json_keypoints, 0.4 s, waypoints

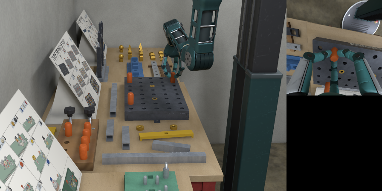R 141 -342 37, 1 -2 -100, 33 94 -1, 18, tips 0 -17 151, 15 9 151, -15 9 151. Base. Camera 348 1307 599, -4 -93 -37, -100 4 1
{"arm": {"points": [139.9, -340.2, 157.2, 134.5, -359.9, 37.4, 147.1, -324.1, 37.0], "thumb": [0.0, -17.2, 151.1], "index": [14.8, 8.5, 150.8], "middle": [-15.1, 8.7, 151.5]}, "base": [0.0, 0.0, 0.000]}

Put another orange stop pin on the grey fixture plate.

{"arm": {"points": [139.8, -340.1, 158.0, 133.4, -363.0, 38.3, 148.2, -320.9, 37.8], "thumb": [0.0, -20.2, 151.3], "index": [18.4, 10.4, 151.1], "middle": [-18.7, 10.6, 151.9]}, "base": [-0.1, 0.0, 0.000]}
